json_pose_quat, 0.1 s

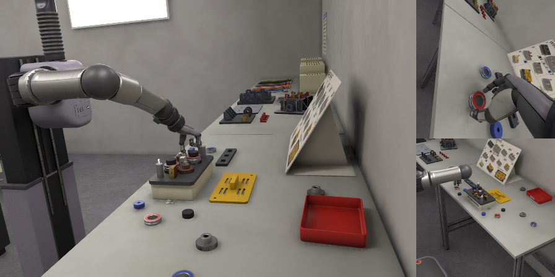R 455 120 20, 0 0 -100, 74 67 0, 27, tips 12 12 105, 13 67 105, 5 37 53, -8 36 47. Base. Camera 845 -1004 380, -27 93 -25, 96 26 -8
{"arm": {"position": [0.455, 0.120, 0.020], "rotation": [0.000, -0.407, -0.913, -0.001], "gripper": 0.027, "thumb": [0.012, 0.012, 0.105], "index": [0.013, 0.067, 0.105], "middle": [0.005, 0.037, 0.053], "ring": [-0.008, 0.036, 0.047]}, "base": [0.000, 0.000, 0.000]}

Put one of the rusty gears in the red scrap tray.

{"arm": {"position": [0.458, 0.100, 0.064], "rotation": [0.000, -0.403, -0.915, 0.000], "gripper": 0.031, "thumb": [0.012, 0.010, 0.105], "index": [0.013, 0.069, 0.105], "middle": [0.005, 0.037, 0.059], "ring": [-0.008, 0.034, 0.052]}}
